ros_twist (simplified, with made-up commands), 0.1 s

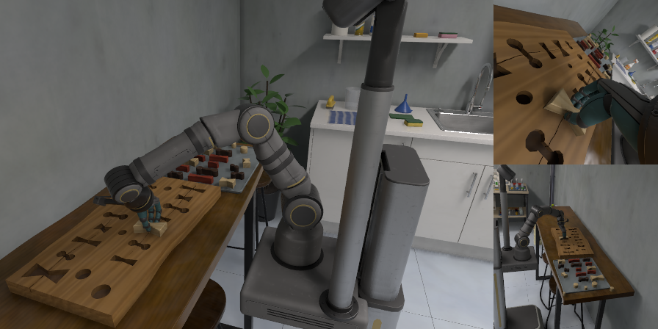R 441 124 53, 4 -1 -100, 3 -100 1, 11, tips 13 28 104, 20 50 105, 5 51 105. Base. Camera 1 746 580, 24 -87 -43, -96 -27 1

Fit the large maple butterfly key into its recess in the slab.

twist: {linear: {x: 0.003, y: -0.003, z: 0.002}, angular: {x: -0.03, y: 0.05, z: -0.01}}
gripper: {position: 0.000}
thumb: {thumb_x: 0.000, thumb_y: 0.000, thumb_z: 0.000}
index: {index_x: 0.000, index_y: 0.000, index_z: 0.000}
middle: {middle_x: 0.000, middle_y: 0.000, middle_z: 0.000}
cmd_vel: {linear: {x: 0.000, y: 0.000}, angular: {z: 0.00}}
